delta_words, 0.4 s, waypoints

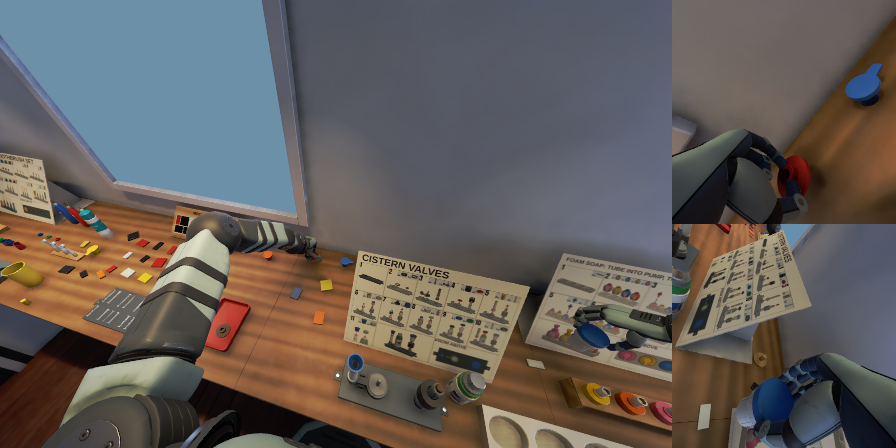R 591 538 190, 0 100 -1, -56 0 83, 46, tips 13 11 104, 17 69 105, 3 70 105, -11 63 102. L -97 706 551, 0 100 0, -27 0 -96, 8, tips 15 -25 90, 15 -52 92, 5 -38 53, -8 -36 47. Base. Head 16 44. Camera 751, 0 70 72, 100 0 0

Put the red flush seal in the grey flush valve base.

R right 0 close 15t500518497i500489499m501493499r501498500 L right 0 close 8t501486493i502515491m500500500r500500500 B483497501
